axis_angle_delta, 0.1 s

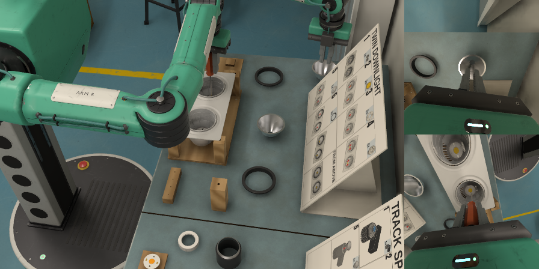R 492 99 945, -1 -1 -100, -99 15 1, 25. L 806 252 881, 0 0 -100, 98 -17 0, 9. Base. Camera 738 -957 1868, -18 65 -74, 98 19 -6

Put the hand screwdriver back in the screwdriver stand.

right position: 0.0 0.0 -0.4; rotation: -0.01 0.01 -1.00 8.0; gripper: 0.0
left position: 0.0 0.0 0.0; gripper: 1.0
base: 0.0 0.0 0.0
